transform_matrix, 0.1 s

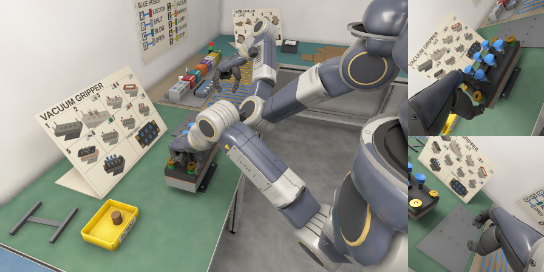R 468 -454 1003, 0 0 -100, 98 18 0, 37, tips 15 21 124, 24 73 125, 6 73 126, -10 41 66, -22 39 60. L 438 -78 934, 0 0 -100, -89 45 0, 36, tips 15 -21 124, 24 -72 125, 6 -72 126, -10 -41 63, -21 -39 56. Base. Camera 194 401 1411, 32 -75 -57, -92 -40 0
right matrix: -0.176 0.984 0.001 0.468 0.984 0.176 0.002 -0.454 0.002 0.001 -1.000 1.003; gripper: 0.037; thumb: 0.015 0.021 0.124; index: 0.024 0.073 0.125; middle: 0.006 0.073 0.126; ring: -0.010 0.041 0.066; little: -0.022 0.039 0.060
left matrix: -0.449 -0.894 0.004 0.438 -0.894 0.449 0.000 -0.078 -0.002 -0.004 -1.000 0.934; gripper: 0.036; thumb: 0.015 -0.021 0.124; index: 0.024 -0.072 0.125; middle: 0.006 -0.072 0.126; ring: -0.010 -0.041 0.063; little: -0.021 -0.039 0.056
base: 0.000 0.000 0.000

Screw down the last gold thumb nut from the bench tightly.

right matrix: -0.176 0.984 0.001 0.468 0.984 0.176 0.002 -0.454 0.002 0.002 -1.000 1.003; thumb: 0.015 0.020 0.124; index: 0.024 0.072 0.125; ring: -0.010 0.041 0.065; little: -0.021 0.039 0.060
left matrix: -0.185 -0.983 0.003 0.438 -0.983 0.185 0.001 -0.079 -0.002 -0.002 -1.000 0.933; thumb: 0.015 -0.022 0.124; middle: 0.006 -0.073 0.126; ring: -0.010 -0.041 0.065; little: -0.021 -0.039 0.058
